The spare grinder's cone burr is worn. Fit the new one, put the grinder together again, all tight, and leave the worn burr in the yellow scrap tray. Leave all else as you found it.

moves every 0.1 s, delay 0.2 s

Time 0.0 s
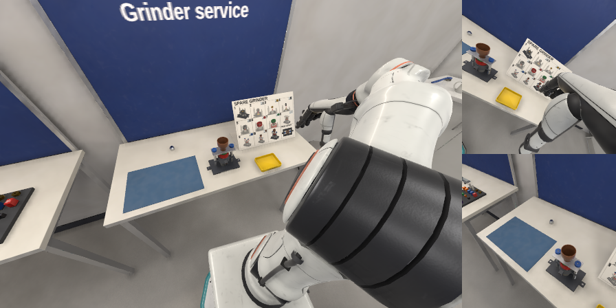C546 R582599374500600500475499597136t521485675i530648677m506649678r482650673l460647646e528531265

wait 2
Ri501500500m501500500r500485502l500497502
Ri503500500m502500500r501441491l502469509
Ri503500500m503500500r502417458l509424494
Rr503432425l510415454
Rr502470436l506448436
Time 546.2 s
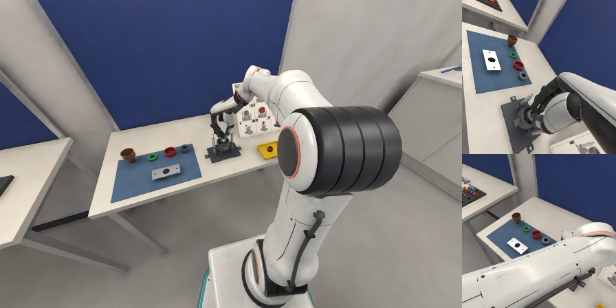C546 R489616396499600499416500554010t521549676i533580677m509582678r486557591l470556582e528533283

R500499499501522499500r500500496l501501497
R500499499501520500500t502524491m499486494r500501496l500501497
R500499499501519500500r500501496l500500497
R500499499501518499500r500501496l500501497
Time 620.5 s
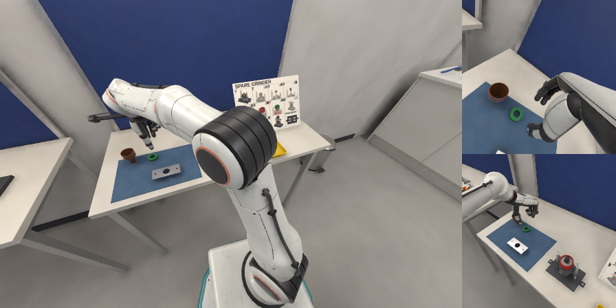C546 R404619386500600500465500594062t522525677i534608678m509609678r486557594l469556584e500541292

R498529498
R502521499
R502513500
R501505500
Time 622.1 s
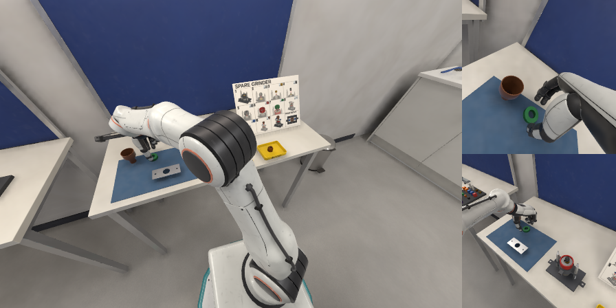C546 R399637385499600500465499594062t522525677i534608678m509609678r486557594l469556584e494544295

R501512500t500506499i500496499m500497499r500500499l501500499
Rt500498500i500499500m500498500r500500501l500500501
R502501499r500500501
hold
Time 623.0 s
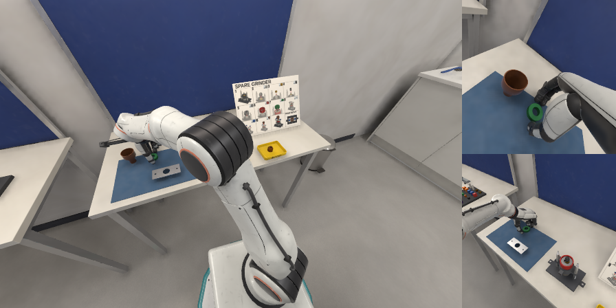C546 R399643385499600500465500594056t522528676i533605678m509605678r486557594l470556584e493545296

Rt500504500i500495500m500495500
Ri500495500
Rt500499500i500499500m500495500
Rt500503500i500498500m500499500
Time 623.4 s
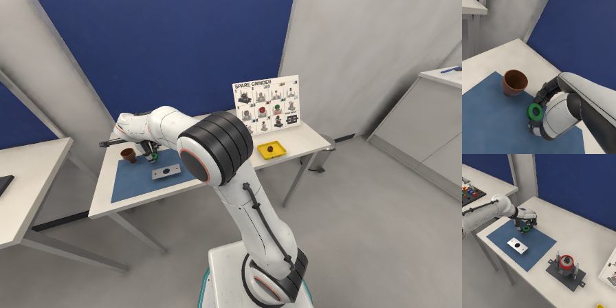C546 R399643385499600500465500594045t522532676i533598678m509599678r486557594l470556584e493545296

Rt500511498i499495499m500497499r500500497l500500498
Rt501519496i499491498m500495498r500500496l501500496
Rt501519495i499491497m500493497r500500496l501501496
R501498500t502519496i499489497m500491497r500500496l501501496
R501491500r500500496l501501497
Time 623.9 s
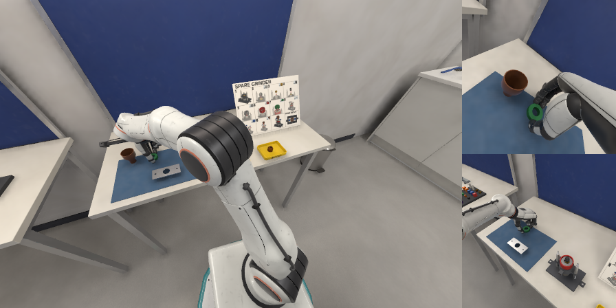C546 R399643385499600500465500594041t521534677i533596678m509596678r486557592l470556583e493545296

R502483500r500501496l500501497
R505474500r500501496l500501497
R511470501
R520465501t502519496r499501496l500501497
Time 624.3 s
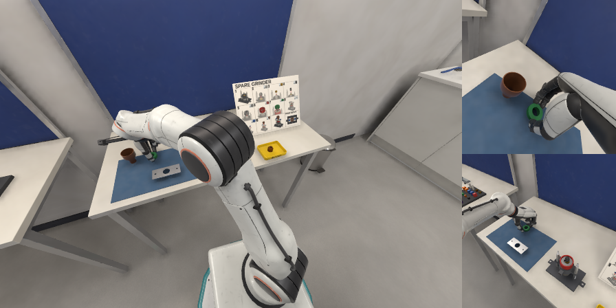C546 R399639385499600500465499594039t522535676i534596678m509595677r486557586l470557577e494544295

R529465502
R533467503
R533469503r500502498l500501498
R533469502
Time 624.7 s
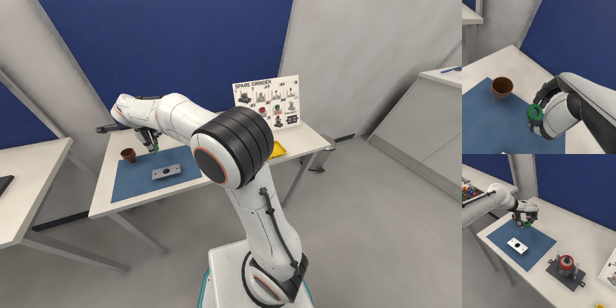C546 R405627386499600501465499594039t522535676i534596678m509595677r486558582l469559574e502540291

R534469502
R535470503
R536471503
R537474503
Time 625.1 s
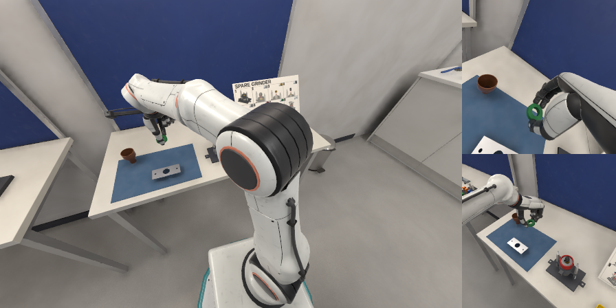C546 R420612387499600501465499594039t522535676i534596678m509595677r486560580l469560572e511536286

R538479503
R542488504
R546494505
R547499505
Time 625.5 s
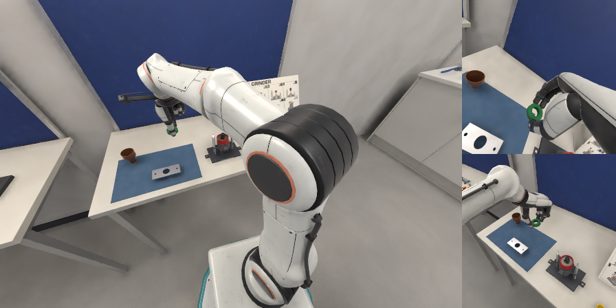C546 R434602389499600501465499594039t522535676i534596678m509595677r486560580l469560572e519533280

R545499505
R545499506
R545498506
R545499506
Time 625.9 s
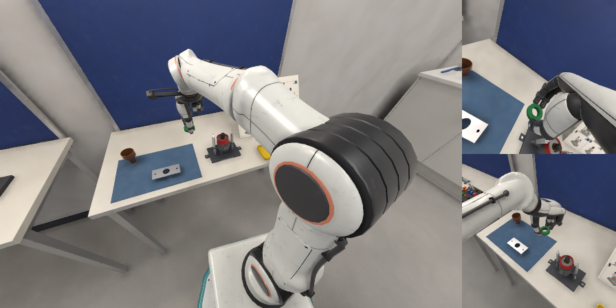C546 R455600391499600501465499594039t522535676i534596678m509595677r486560580l469560572e526532274

R545499506
R544500506
R542503506
R531511504
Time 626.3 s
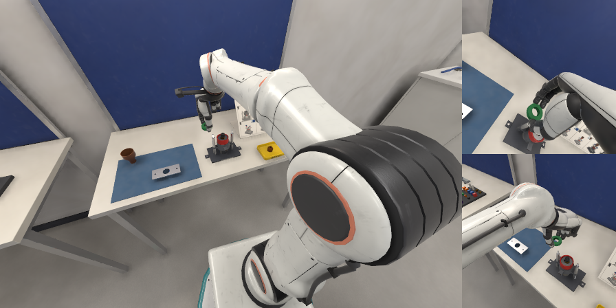C546 R474600394499600500465499594039t522535676i534596678m509595677r486560580l469560572e529532269

R520519502
R509519500
R502514499
R500507499
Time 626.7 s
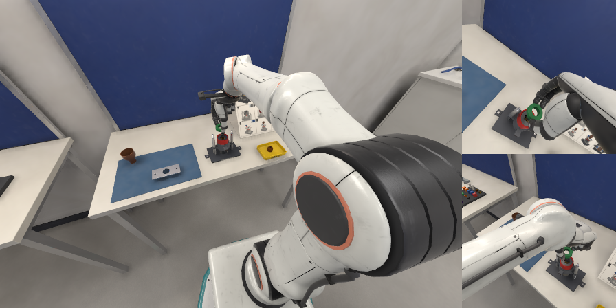C546 R488605396499600500465499594039t522535676i534596678m509595677r486560580l469560572e530532267

hold
hold
hold
hold
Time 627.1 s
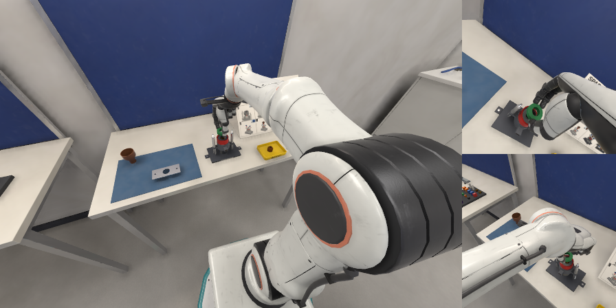C546 R489609396499600500465500594039t522535676i534596678m509595677r486560580l469560572e530532267

hold
R500500500
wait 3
R501500500
hold
R501502500
R501503500
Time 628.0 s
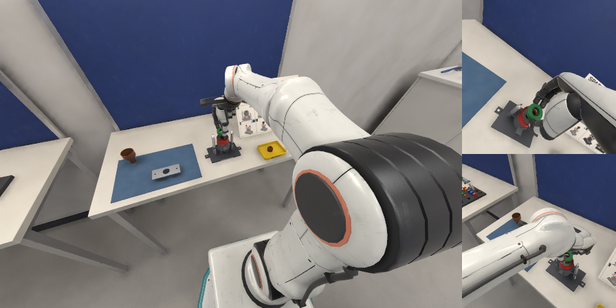C546 R489609396499600500465499594039t522535676i534596678m509595677r486560580l469560572e530532267

R501504500
R501503500
R501503499
R500504499
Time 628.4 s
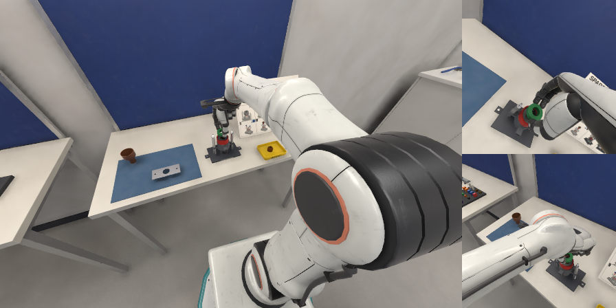C546 R489611396499600500465500594039t522535676i534596678m509595677r486560580l469560572e530532268

R500504499
R500505499
R501505499
R501505500
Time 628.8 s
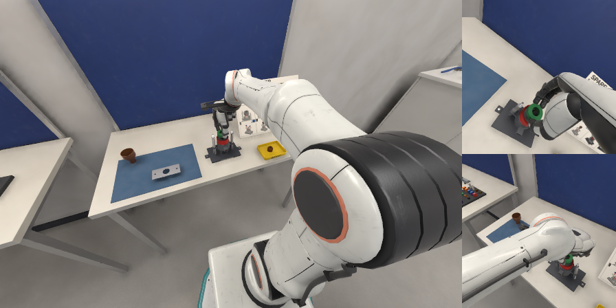C546 R489613396499600500465499594039t522535676i534596678m509595677r486560580l469560572e529532268

R501504500
R501503499
R501502499
hold
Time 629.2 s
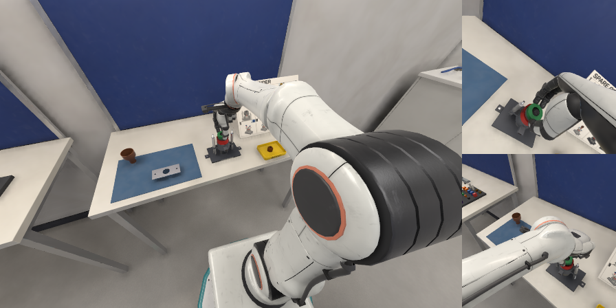C546 R489615396499600500465500594039t522535676i534596678m509595677r486560580l469560572e529532268

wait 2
R501500499
hold
R501501499
R501501500
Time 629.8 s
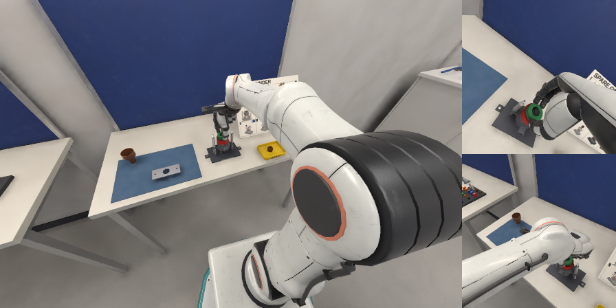C546 R489616396499600500465500594039t522535676i534596678m509595677r486560580l469560572e529532268

R501502500
Rt503519496r499501499
R500501499
R500501500
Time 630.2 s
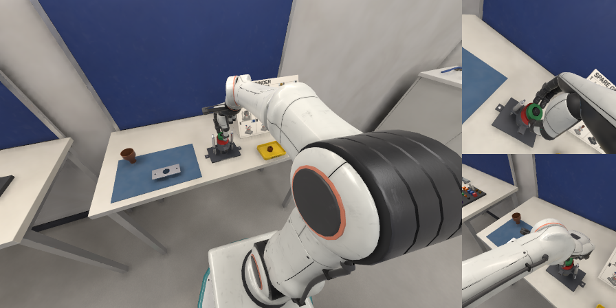C546 R489616396499600500465499594039t522535676i534596678m509595677r486560580l469560572e529532269

hold
hold
R500500499t500517496i499491498m499494498
Rt500514497i499492499m499496499
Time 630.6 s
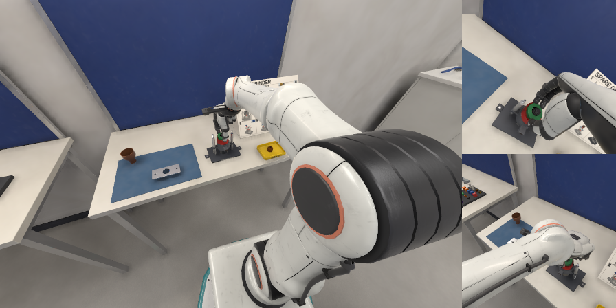C546 R489617396499600500465499594039t523535677i534596678m509594677r485561579l469560572e529532269

hold
hold
Rt500507499i499496499m500498500
Rt501500500i500500499m500499500
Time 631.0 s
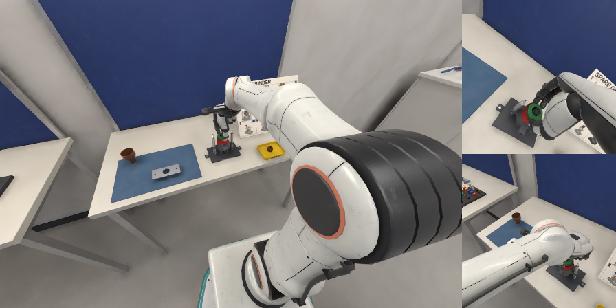C546 R489617396499600501465499594039t523534677i534596679m508595677r485561579l469560572e529532269

Rt500499500i500501500m500501500
Rt500499500i500502500m500502500
Rt500499500i500502500m500503500
Rt500498500i500503500m500504500
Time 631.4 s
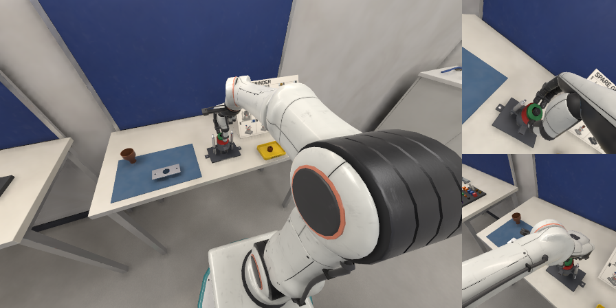C546 R489617396499600501465499594043t523532677i534597678m508595677r485561579l469560572e529532269

Rt499492500i500509500m500511501r500498505l501498505
Rt499493500m500513501l500499505
Rt499496500m501511501r501496506l501497508
Rm500502500r500498507l500499505
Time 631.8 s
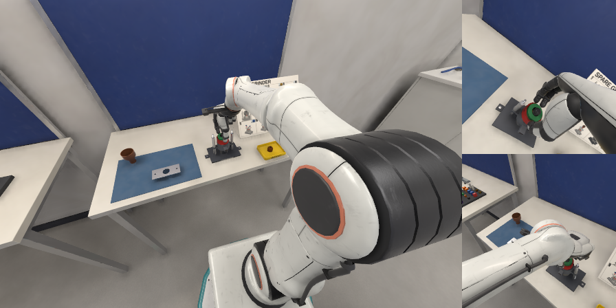C546 R489617396499600500465499594050t522529677i534602678m508600677r485560580l469559573e529532269

Rr500499506l500500502
Rr500501505l500500502
Rm500499500r500500503l501500502
Rr500500503
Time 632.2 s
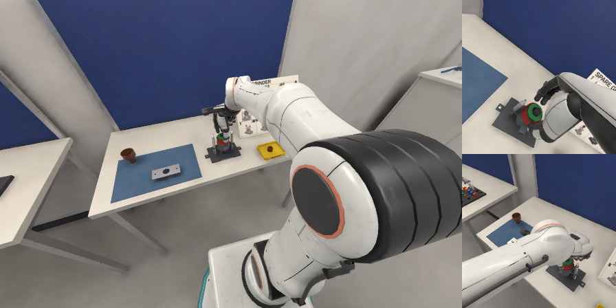C546 R489617396499600500465500594061t522525677i534607678m509608678r486557590l469557580e529532269

Rl501499502
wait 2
R501492500l500499501
R500483500t500499500i500502500m500501500
R499473499
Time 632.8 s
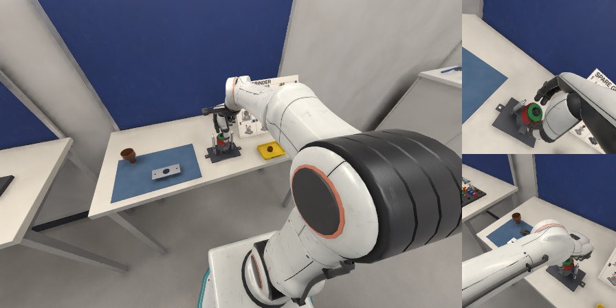C546 R489617396499600500465499594061t522525677i534607678m509608678r486557594l470556584e529532269

R496469497t500498500i500502500m500502500
R484473490t500498500i500502500m500502500
R471483483t500498500m500502500
R463493479t500497500i500502500m500502500
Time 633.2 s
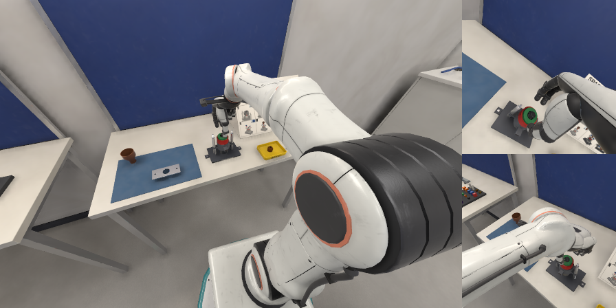C546 R488607396499600501465499594063t522524677i534609678m509609678r486557594l469555584e530532267

R460500479
R460504479t500497500i500503500m500503500
R461504479m500502500
R462505478t500498500i500503500m500503500
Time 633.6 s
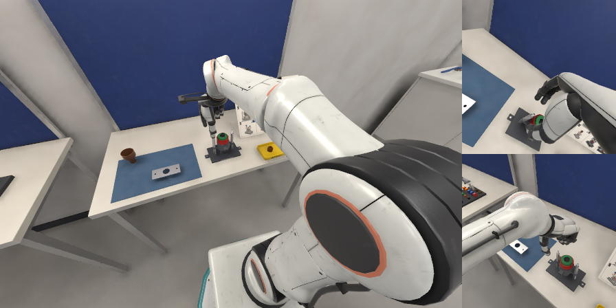C546 R473603388500600501465499594068t521521677i534611678m509611678r486557594l469555584e531532264

R461506478t500498500
R463510479
R465514480
R466519479
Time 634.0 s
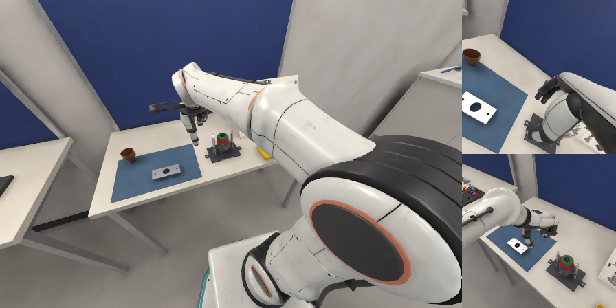C546 R456605379500600501465499594074t521519677i534614678m509614678r486557594l469555584e531532265

R467521479
R468523479
R470524480
R470526480
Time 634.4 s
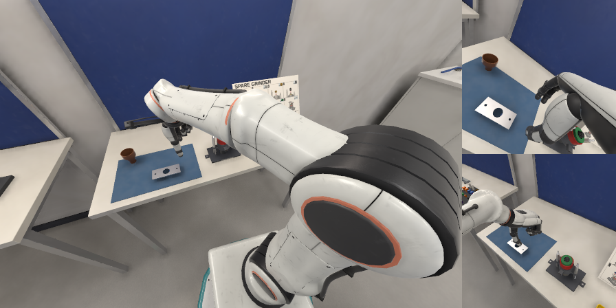C546 R441613370500600501465499594075t521518677i534615678m509615678r486557594l469555584e529532268

R471527482
R480528487
R490528493
R497522497
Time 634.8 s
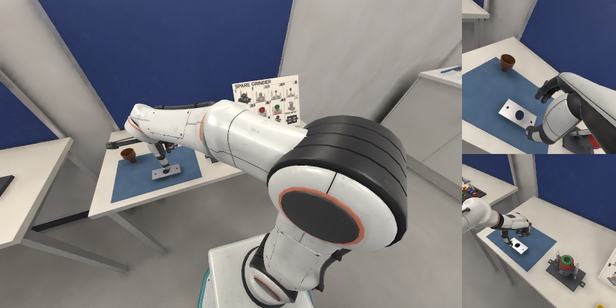C546 R427624362500600501465499594075t521518677i534615678m509615678r486557594l469555584e523532273

R501514499
R502507500
hold
R501499500
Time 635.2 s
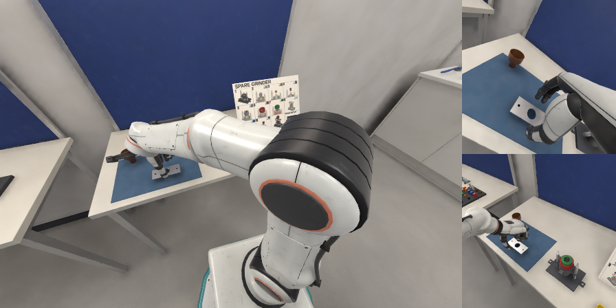C546 R424634360500600500465500594075t521518677i534615678m509615678r486557594l469555584e520533275

hold
R501500499t500501500i500499500
R501503500m500499500
R500507500t500502500i500498500m500498500
R500509500t500505500i500498500r500500499
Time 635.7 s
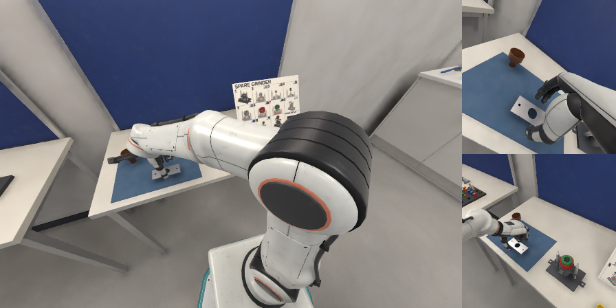C546 R424635360499600500465499594074t521519677i534614678m509615678r486557594l469555584e520533275

R500509500t500502500i500498500m500498500r500501500
R500509500t500504500i500498500m500498500r500500499
R500508500t500509499i499494499m500494499r500501497l501501497
R500504500t500499500i500499500m500499500r500500501l501500500
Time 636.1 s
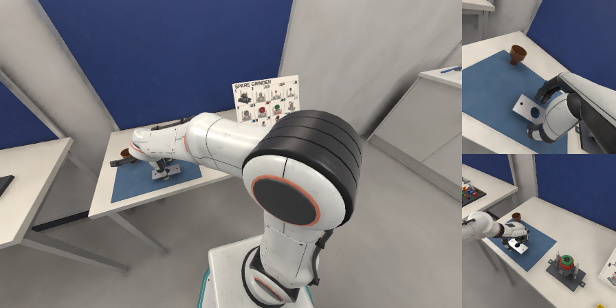C546 R424639360500600500465500594069t521522677i534612678m509613678r486557593l469555584e518533276

Rt500497500i500501500
R501499499
hold
Rt500503500i500497500m500497500
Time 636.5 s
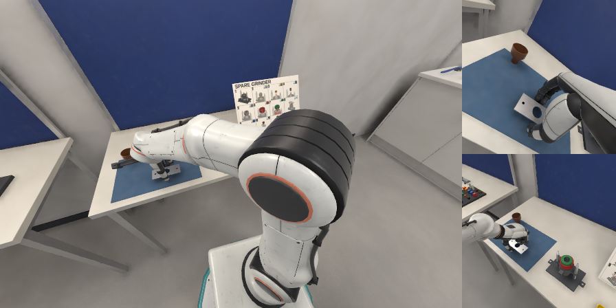C546 R423641360499600500465500594066t521523677i534610678m509611678r486557594l470555584e517533277

Rt500505500i500495500m500495500
Rt500505500i500495500m500495500
Rt500505500i500495500m500495500
Rt500504500i500495500m500495500
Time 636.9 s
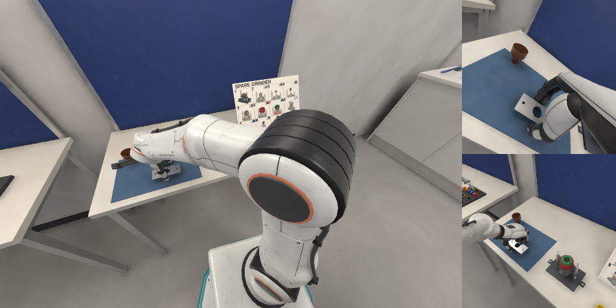C546 R423641360499600500465499594060t521526677i534607678m509607678r486557594l470555584e517533277

Rt500504500i500495500m500495500
Rt500504500i500494500m500495500
Rt500505499i500498499m500498499r500500499
Rt501515497i499494498m500495498r500500496l500501497
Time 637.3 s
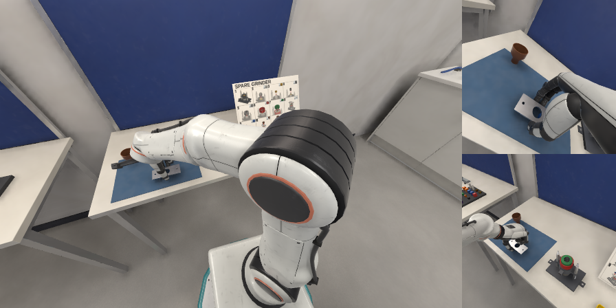C546 R423641360499600500465499594051t522529677i534602678m509602678r486557594l470555584e517533277

Rt502524495i499490498m500491497l501500496
Rt502525495i499488498m500489497r500500496l501501496
Rt502525494i499487497m500487496r500500496l501501496
Ri498486497r500500496
Rr500501496l500501497
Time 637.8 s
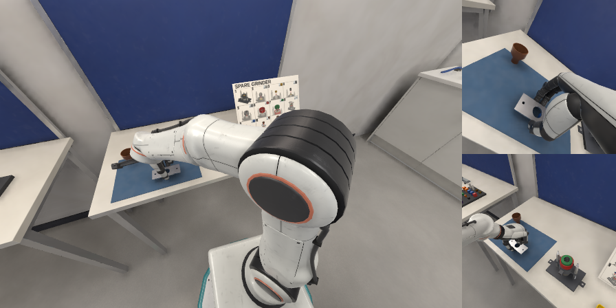C546 R423642360499600500465500594048t522532677i534601678m509602678r486557590l470556581e517533277

Rr500501496l500501497
hold
Rr499501496l500501497
R502499500
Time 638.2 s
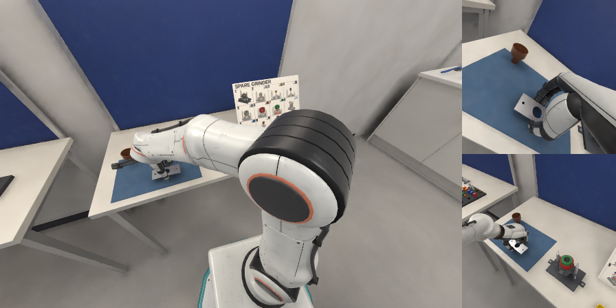C546 R423642360499600500465499594048t522532677i534601678m509601678r486558585l470557576e517533277

hold
Rr500502498l500501498
hold
hold
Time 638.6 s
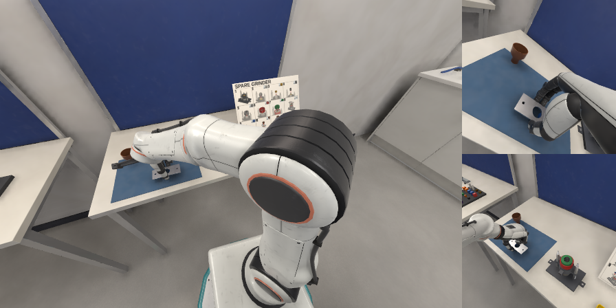C546 R424642360499600500465499594048t522532677i534601678m509601678r486559581l469559573e517533277

R501496500
R501493500
R501491500
R500492500
R500494500
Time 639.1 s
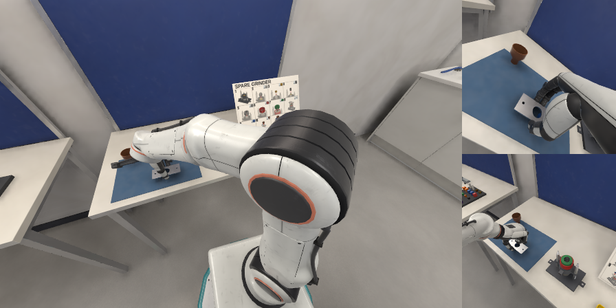C546 R424640360499600500465499594048t522532677i534601678m509601678r486560580l469559572e518533276

R501497499
hold
hold
hold
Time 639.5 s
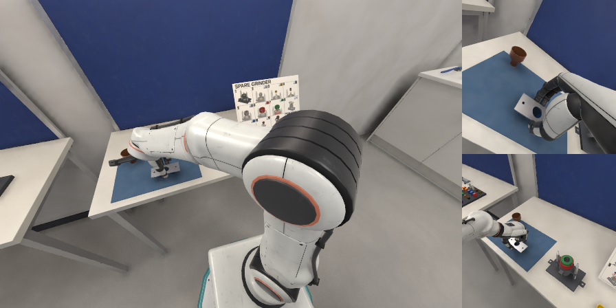C546 R423638360499600500465499594048t522532677i533601678m509601678r486560580l469559572e518533276

hold
R501493500
R502485501
R503477502
R505472503
